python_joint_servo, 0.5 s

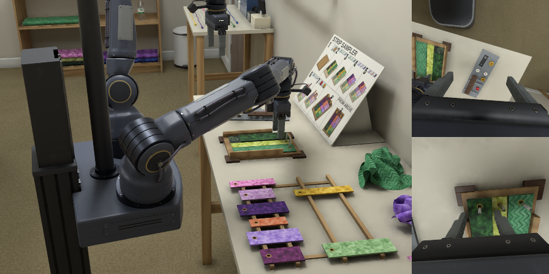R joints -16 77 42 50 -58 81 -116, 562 109 887, 0 0 -100, -18 -98 0, 56. L joints -11 8 -18 84 -17 85 -6, 421 341 1127, 0 0 -100, 0 100 0, 110. Torso joints 507. Base. Camera -131 -1337 1629, 26 86 -43, 95 -30 -1
right.servo_j([-0.281, 1.351, 0.724, 0.869, -1.018, 1.415, -2.022])
right.gripper.move(0.056)
left.servo_j([-0.186, 0.147, -0.311, 1.470, -0.303, 1.492, -0.103])
left.gripper.move(0.110)
torso.move(0.507)
base.move(0.000, 0.000, 0.000)

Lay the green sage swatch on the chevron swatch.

right.servo_j([-0.181, 1.152, 0.747, 1.054, -0.961, 1.454, -1.739])
right.gripper.move(0.060)
left.servo_j([-0.187, 0.147, -0.310, 1.469, -0.304, 1.493, -0.102])
